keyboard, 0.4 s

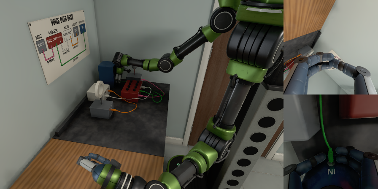R -167 652 1201, -11 99 3, -13 1 -99, 22, tips 0 -20 129, 12 19 130, -12 19 131. L -163 462 342, -73 20 65, -54 -75 -37, 0, tips 0 4 129, 12 -2 130, -12 -3 130. Base. Camera 688, 1 54 84, 100 -2 0

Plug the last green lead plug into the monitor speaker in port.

R> d5 f3 s1 e3 j3 thumb 0 -1 1
